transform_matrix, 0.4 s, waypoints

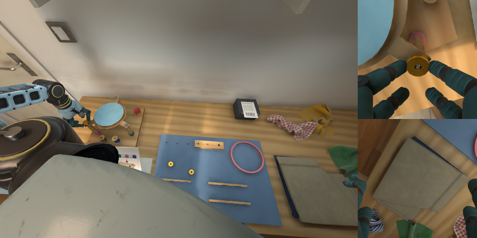R 377 -439 283, 0 0 -100, 50 87 0, 112, tips 19 -66 131, 19 66 131, -19 66 131, -19 -66 131. L 195 630 141, -1 8 -100, -100 -3 0, 22, tips 18 19 131, 19 -19 131, -19 -18 131, -19 18 131. Base. Head 29 57. Camera 112 34 713, 47 26 -84, 48 -88 0
right matrix: -0.868 0.497 0.004 0.377 0.497 0.868 0.003 -0.439 -0.002 0.005 -1.000 0.283; gripper: 0.112; thumb: 0.019 -0.066 0.131; index: 0.019 0.066 0.131; middle: -0.019 0.066 0.131; ring: -0.019 -0.066 0.131
left matrix: 0.033 -0.999 -0.007 0.195 -0.996 -0.033 0.083 0.630 -0.083 0.004 -0.997 0.141; gripper: 0.022; thumb: 0.018 0.019 0.131; index: 0.019 -0.019 0.131; middle: -0.019 -0.018 0.131; ring: -0.019 0.018 0.131
base: 0.000 0.000 0.000
head: 0.500 1.000

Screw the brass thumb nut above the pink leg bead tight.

right matrix: -0.869 0.495 0.003 0.377 0.495 0.869 0.005 -0.440 0.000 0.006 -1.000 0.283
left matrix: -0.059 -0.998 0.000 0.197 -0.995 0.059 0.082 0.628 -0.082 0.005 -0.997 0.139; gripper: 0.020; thumb: 0.019 0.017 0.131; index: 0.019 -0.019 0.130; middle: -0.019 -0.017 0.131; ring: -0.019 0.017 0.131
head: 0.499 0.998
